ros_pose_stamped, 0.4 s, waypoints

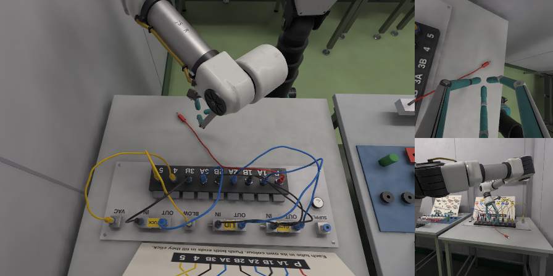R 411 -393 99, -31 -36 -88, -90 40 15, 16, tips 0 -15 199, 13 7 199, -12 7 200. Base. Camera 762 -381 654, -43 0 -90, 3 100 -1
pose: {position: {x: 0.4109, y: -0.3931, z: 0.0994}, orientation: {x: 0.545, y: -0.803, z: 0.063, w: 0.234}}
gripper: {position: 0.0158}
thumb: {thumb_x: 0.0000, thumb_y: -0.0146, thumb_z: 0.1994}
index: {index_x: 0.0126, index_y: 0.0069, index_z: 0.1994}
middle: {middle_x: -0.0122, middle_y: 0.0068, middle_z: 0.1997}
base: {forward: 0.0000, left: 0.0000, turn_left: 0.000}

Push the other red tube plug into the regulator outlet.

pose: {position: {x: 0.4055, y: -0.4335, z: 0.0564}, orientation: {x: 0.573, y: -0.739, z: 0.054, w: 0.350}}
thumb: {thumb_x: 0.0000, thumb_y: -0.0144, thumb_z: 0.1995}
index: {index_x: 0.0123, index_y: 0.0066, index_z: 0.1995}
middle: {middle_x: -0.0124, middle_y: 0.0076, middle_z: 0.1997}
base: {forward: -0.0004, left: -0.0005, turn_left: 0.000}
